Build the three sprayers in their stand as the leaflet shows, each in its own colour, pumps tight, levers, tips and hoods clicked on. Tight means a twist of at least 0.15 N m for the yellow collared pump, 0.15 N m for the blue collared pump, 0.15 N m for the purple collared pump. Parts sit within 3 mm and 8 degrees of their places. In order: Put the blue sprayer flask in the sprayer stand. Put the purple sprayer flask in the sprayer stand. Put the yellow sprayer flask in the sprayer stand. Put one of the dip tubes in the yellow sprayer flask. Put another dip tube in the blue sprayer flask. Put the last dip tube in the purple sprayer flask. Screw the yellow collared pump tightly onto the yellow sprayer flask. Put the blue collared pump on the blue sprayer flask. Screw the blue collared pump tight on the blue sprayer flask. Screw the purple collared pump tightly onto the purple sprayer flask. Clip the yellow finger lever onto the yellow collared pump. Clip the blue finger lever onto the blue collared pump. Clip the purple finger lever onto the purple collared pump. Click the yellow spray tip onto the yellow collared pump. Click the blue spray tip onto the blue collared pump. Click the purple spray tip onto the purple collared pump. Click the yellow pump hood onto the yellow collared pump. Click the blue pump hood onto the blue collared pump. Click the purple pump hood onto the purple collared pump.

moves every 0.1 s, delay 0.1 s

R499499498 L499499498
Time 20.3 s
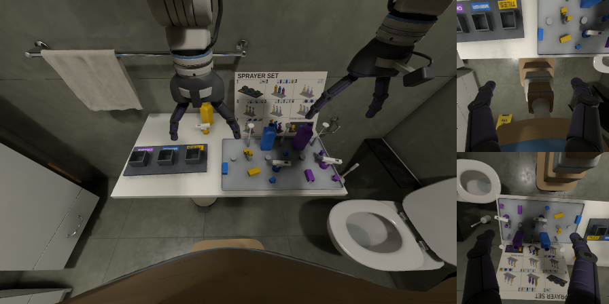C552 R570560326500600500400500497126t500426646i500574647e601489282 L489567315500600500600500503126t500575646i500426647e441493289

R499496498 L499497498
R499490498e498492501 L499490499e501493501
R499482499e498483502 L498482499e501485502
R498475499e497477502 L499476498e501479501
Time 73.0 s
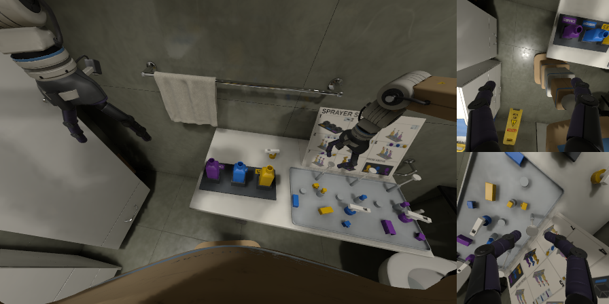C552 R611629340499600500466500594039t500472646i500528647e621537291 L435567314500600500600500503126t500575646i500426647e398487273

hold
R499499498500500500500
hold
hold
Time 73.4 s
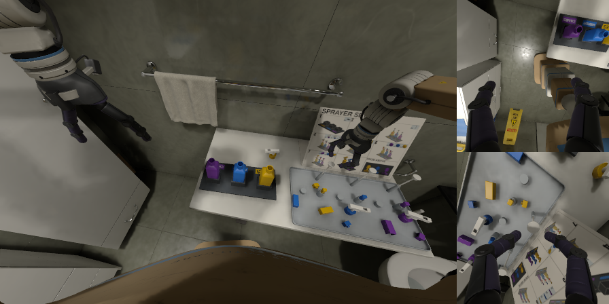C552 R612629340500600500468500595039t500472646i500528647e621537291 L436567314500600500600500503126t500575646i500426647e398487273

R497506499
R496513498500500499500
R497515498
R498512499
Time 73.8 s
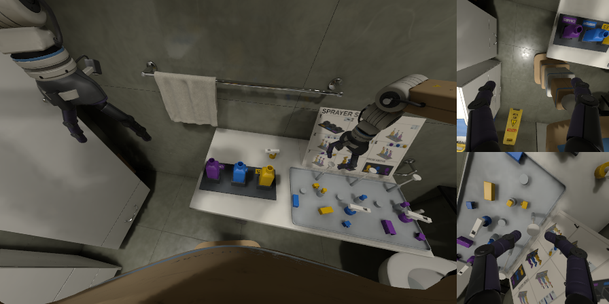C552 R612632340500600500468500595039t500472646i500528647e620539292 L436567314500600500600500503126t500575646i500426647e398487273

R499507498
hold
hold
Rt500505500i500495500
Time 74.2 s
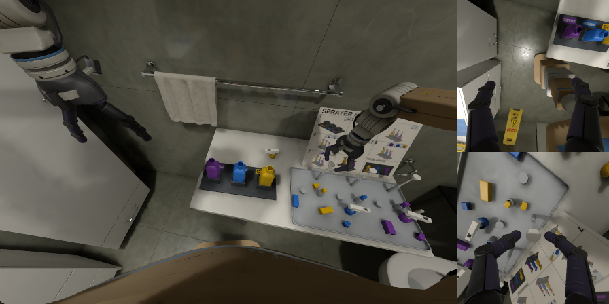C552 R612636340500600500468500595039t500472646i500528647e620541292 L436567314500600500600500503126t500575646i500426647e398487273

hold
Rt500505500i500495500
Rt500505500i500495500
Rt500505500i500495500
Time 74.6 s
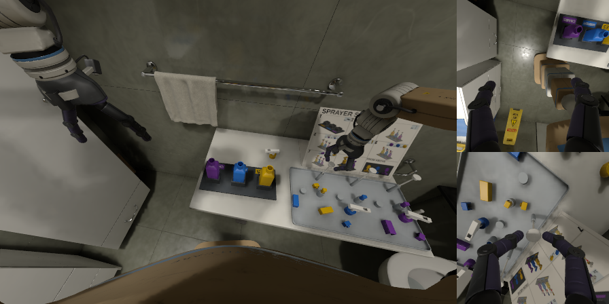C552 R612636340500600500468500595030t500476646i500524647e620541292 L436567314500600500600500503126t500575646i500426647e398487273

Rt500505500i500495500
Rt500503500i500498500
Rt500503499i500495498
hold
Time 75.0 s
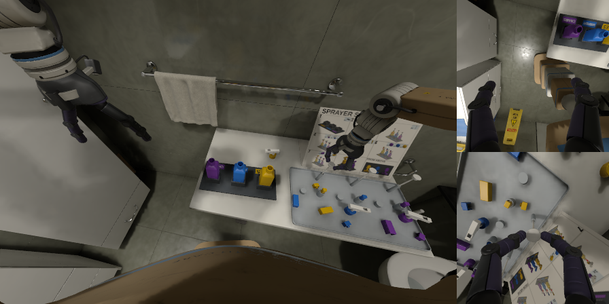C552 R612636340500600500468500595023t500481647i500521647e620541292 L436567314500600500600500503126t500575646i500426647e398487273

Rt500504498i500494498
Rt500504499
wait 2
R499489499
R499480499
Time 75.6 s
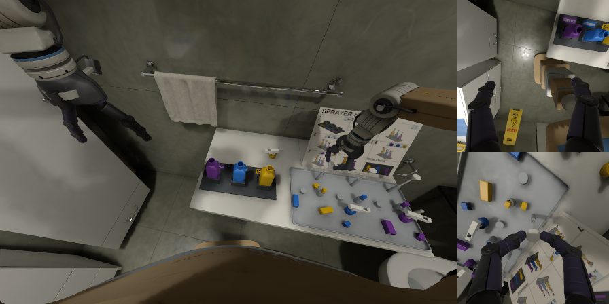C552 R612636340500600500468500595022t500481646i500520646e620541292 L436567314500600500600500503126t500575646i500426647e398487273

R500475498
R499474498
R499473499
R499473499
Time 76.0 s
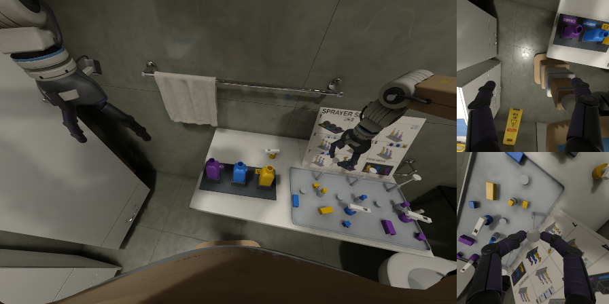C552 R612627340500600500468500595022t500481646i500520646e622536291 L436567314500600500600500503126t500575646i500426647e398487273

R499474499e498482500
R499476498e496482501
R499484498e496489502
Re496496503
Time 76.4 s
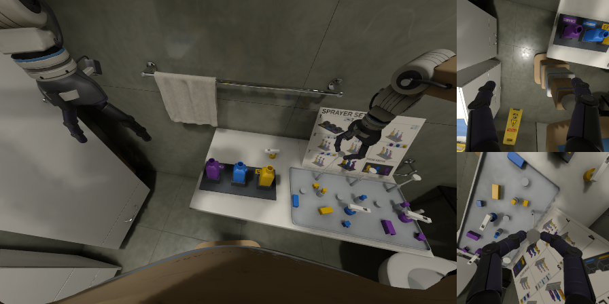C552 R612617340500600500468500595022t500481646i500520646e622529290 L436567314500600500600500503126t500575646i500426647e398487273

hold
hold
R488494497500496500500
R475489496500492500500
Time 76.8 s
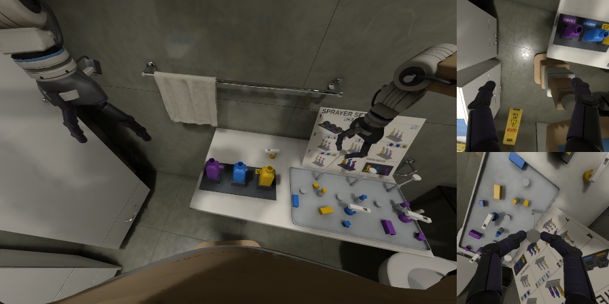C552 R612616340500600500468500595022t500481646i500520646e621528290 L436567314500600500600500503126t500575646i500426647e398487273

R461483495500487500500e488485507
R452480494500483500500e482480510
R448479493500481500500e479480511
R447479493500481500500e475480512
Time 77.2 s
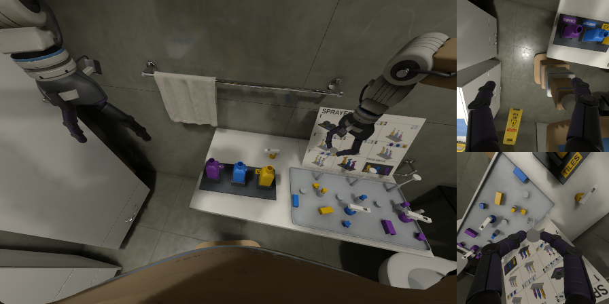C552 R597610339500600500451500587022t500481646i500520646e618522292 L435567314500600500600500503126t500575646i500426647e398487273

R446478493499481500500e471480513
R445478493499480501500e469483513
R447479493499481501500e467481511
R447479493500480501500e462478509
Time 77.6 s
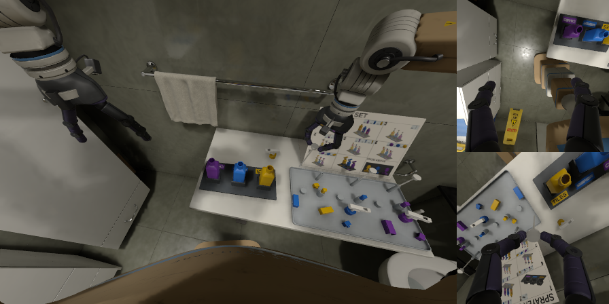C552 R575601336501600500429500570022t500481646i500520646e607514297 L436567314500600500600500503126t500575646i500426647e399487273

R448482493500481500500
R450486494500482500500
R459492495500485501500
R473499496500490501500
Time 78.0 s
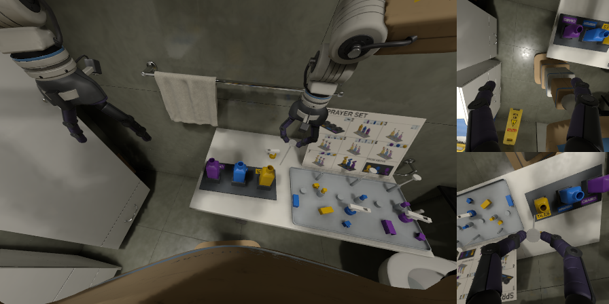C552 R553594334501600501412501548022t500481646i500520646e591507300 L436567314500600500600500503126t500575646i500426647e399487273

R486501497500495501500
R497499498500498501500
hold
hold
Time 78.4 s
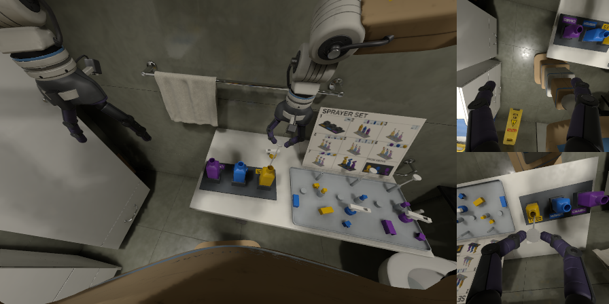C552 R545594333500600500408500539022t500481646i500520646e586507302 L436567314500600500600500503126t500575646i500426647e399487273

R500499499
R500499499
hold
hold
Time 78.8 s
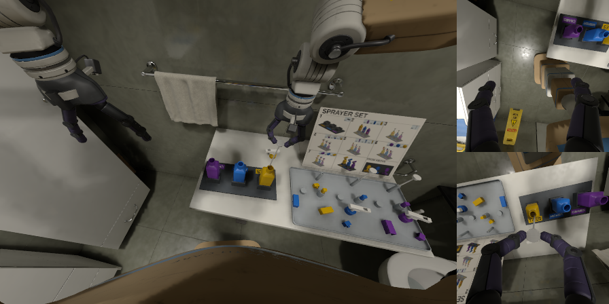C552 R545594334500600500408500539022t500481646i500520646e586507302 L436567314500600500600500503126t500575646i500426647e399487273

R502499498
R503499498
hold
hold
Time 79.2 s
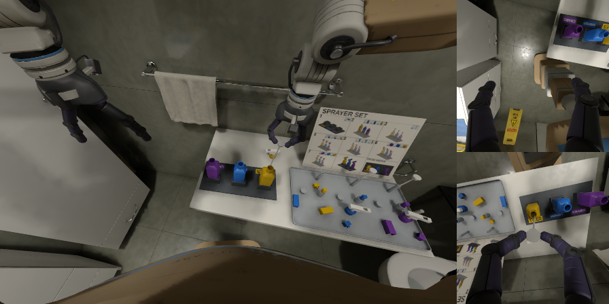C552 R546594333500600500408500539022t500481646i500520646e587507302 L436567314500600500600500503126t500575646i500426647e399487273

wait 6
R501507498
R502516498
R502523498
R501527499
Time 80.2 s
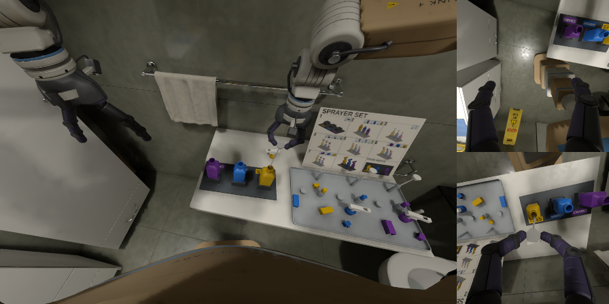C552 R546597333500600500408500539022t500481646i500520646e587509303 L436567314500600500600500503126t500575646i500426647e399487273

R499534499e494519509
R499539499
R498540499
R499537500
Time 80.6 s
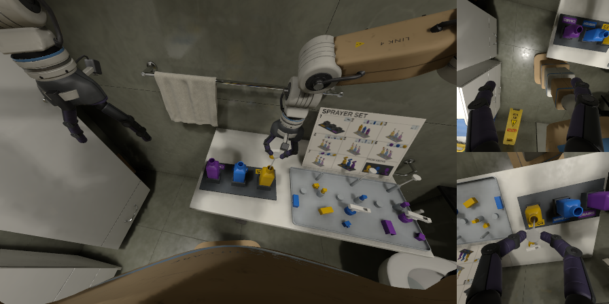C552 R546612334500600500408500539022t500481646i500520646e586517306 L436567314500600500600500503126t500575646i500426647e399487273

R500529500
R500523499
R500519498
R500516498
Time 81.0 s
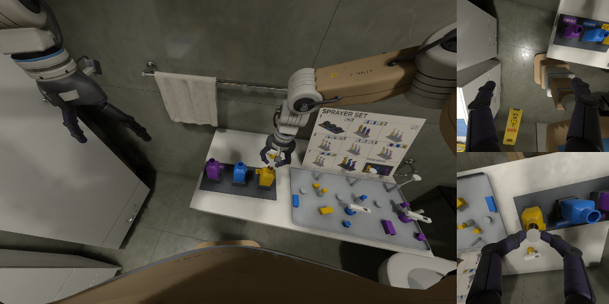C552 R545626334500600500408500539022t500481646i500520646e584527309 L436567314500600500600500503126t500575646i500426647e399487273

R501510498
hold
hold
hold
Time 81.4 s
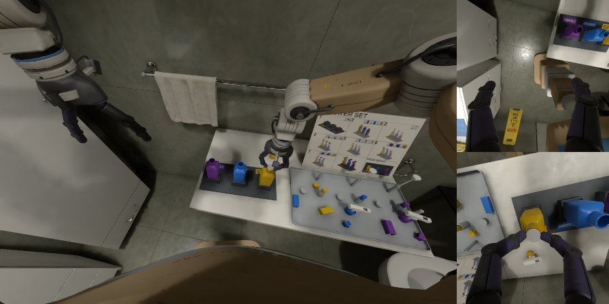C552 R545631334500600500408500539022t500481646i500520646e583530309 L436567314500600500600500503126t500575646i500426647e399487273

Rt500502499i500498499
Rt500501500i500499500
R500499499t500498500i500502500
Rt500495500i500504500
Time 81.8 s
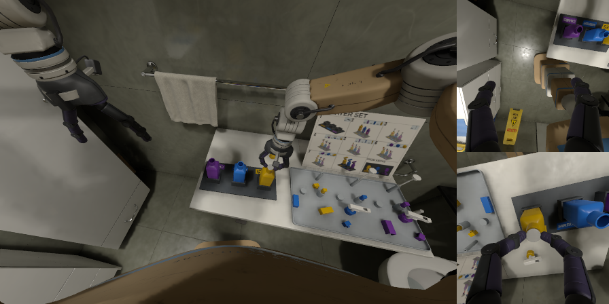C552 R545631334500600500408500539022t500481646i500520646e584530309 L436567314500600500600500503126t500575646i500426647e399487273

Rt500492500i500507500
Ri500505500
Rt500497500
hold
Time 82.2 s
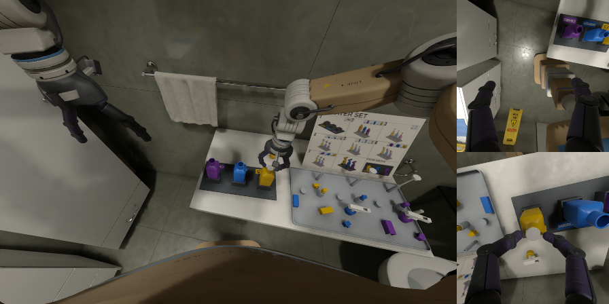C552 R545631334500600500408500539035t500474646i500526647e583530309 L436567314500600500600500503126t500575646i500426647e399487273

R502493499
R503482499500501500500
R512479499500505500500t500498500i500502500e509485496
R526485498500510500500
